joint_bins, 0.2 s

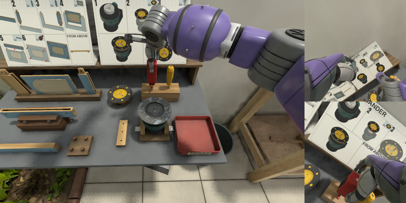R joints 104 15 -87 74 51 -71 64, 634 3 214, 0 0 -100, 100 1 0, 70, tips 15 5 124, 21 90 126, 4 90 125, -12 89 122. L joints 129 12 -48 66 56 -115 40, 551 65 590, 0 0 -100, -100 0 0, 0, tips 33 -78 94, 29 -110 121, 5 -40 64, -10 -38 59. Torso joints 477. Base. Head 0 50. Camera 140 0 562, 64 0 -77, 0 -100 0

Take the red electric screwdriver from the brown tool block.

124 127 121 126 125 135 133 154 128 129 128 128 126 128 128 125 128 128 126 128 130 128 128 127 128 128 128 0 128 128 128 128 128 128 128 128 128 128 128 128 127 128 128 128 128 128
